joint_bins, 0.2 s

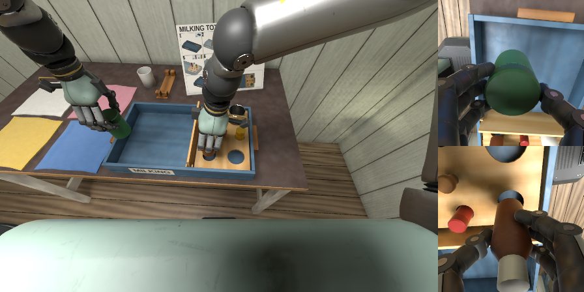R joints 122 15 -107 120 -57 19 21, 399 34 953, 1 17 -99, -100 5 0, 39, tips 0 -29 144, 23 13 146, 0 28 146, -23 19 146. L joints 146 55 -133 120 -81 28 -38, 441 330 1012, 0 0 -100, 100 -6 0, 53, tips 0 37 144, 23 -27 147, 0 -33 146, -23 -22 146. Torso joints 655. Base. Head 0 58. Camera 124 2 1367, 53 0 -85, 0 -100 0

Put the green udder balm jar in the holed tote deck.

124 126 125 128 129 123 127 49 128 128 128 128 128 128 128 128 128 128 128 128 128 128 128 128 128 128 128 77 128 128 128 128 128 128 128 128 128 128 128 128 128 128 128 128 128 128
